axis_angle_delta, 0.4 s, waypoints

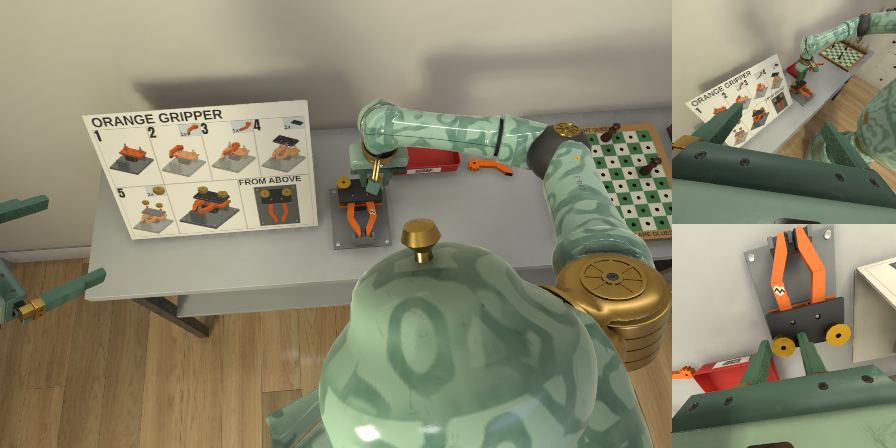R 478 -224 86, 0 0 -100, 41 91 0, 38. L 423 267 466, 27 -77 -57, -96 -24 -13, 110. Base. Camera 97 67 993, 34 -17 -93, -47 -88 -1

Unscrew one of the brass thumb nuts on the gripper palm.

right position: 0.0 0.0 0.0; rotation: 0.00 0.00 -1.00 48.4; gripper: 1.8
left position: 0.0 0.0 0.0
base: 0.0 0.0 0.0
